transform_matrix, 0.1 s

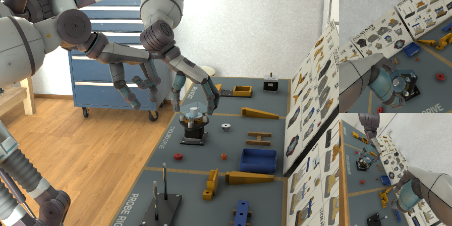R 616 -333 258, 32 -6 -95, 73 65 20, 11, tips 22 36 153, 23 81 155, 9 54 92. L 681 -2 109, 0 -1 -100, -100 1 0, 87, tips 21 -4 153, 34 -112 155, 9 -112 155. Base. Camera 950 -1467 691, -21 90 -37, 98 22 -4
right matrix: -0.607 0.729 0.316 0.616 0.753 0.655 -0.065 -0.333 -0.254 0.199 -0.946 0.258; gripper: 0.011; thumb: 0.022 0.036 0.153; index: 0.023 0.081 0.155; middle: 0.009 0.054 0.092
left matrix: -0.011 -1.000 -0.002 0.681 -1.000 0.011 -0.005 -0.002 0.005 0.002 -1.000 0.109; gripper: 0.087; thumb: 0.021 -0.004 0.153; index: 0.034 -0.112 0.155; middle: 0.009 -0.112 0.155
base: 0.000 0.000 0.000

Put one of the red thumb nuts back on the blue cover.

right gripper: 0.012; thumb: 0.022 0.035 0.153; index: 0.023 0.080 0.155; middle: 0.008 0.054 0.093
left matrix: -0.002 -1.000 -0.003 0.681 -1.000 0.002 -0.005 -0.003 0.005 0.003 -1.000 0.108; gripper: 0.073; thumb: 0.022 -0.030 0.152; index: 0.033 -0.099 0.155; middle: 0.009 -0.098 0.154
